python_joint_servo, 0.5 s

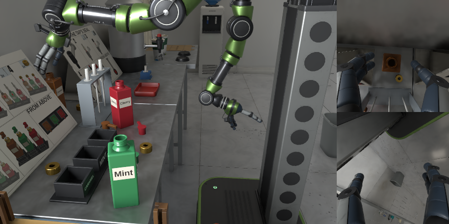R joints -5 -5 33 18 -102 35, 17 -206 605, -65 -15 -75, 69 -52 -50, 126, tips 0 -75 146, 12 74 147, -12 74 147. L joints -2 37 60 42 -73 75, 793 126 968, 50 -2 -87, -3 -100 0, 79, tips 0 49 146, 12 -47 147, -12 -47 147. Torso joints 692. Base. Camera 239 1055 1217, 12 -91 -41, -99 -12 -2
right.servo_j([-0.091, -0.089, 0.572, 0.315, -1.777, 0.619])
right.gripper.move(0.126)
right.move_thumb(0.000, -0.075, 0.146)
right.move_index(0.012, 0.074, 0.147)
right.move_middle(-0.012, 0.074, 0.147)
left.servo_j([-0.034, 0.650, 1.046, 0.737, -1.267, 1.306])
left.gripper.move(0.079)
left.move_thumb(0.000, 0.049, 0.146)
left.move_index(0.012, -0.047, 0.147)
left.move_middle(-0.012, -0.047, 0.147)
torso.move(0.692)
base.move(0.000, 0.000, 0.000)

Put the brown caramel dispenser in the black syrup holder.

right.servo_j([-0.091, -0.087, 0.569, 0.315, -1.776, 0.619])
left.servo_j([-0.031, 0.666, 0.837, 0.790, -1.129, 1.160])
left.gripper.move(0.080)
left.move_index(0.012, -0.049, 0.147)
left.move_middle(-0.012, -0.049, 0.147)
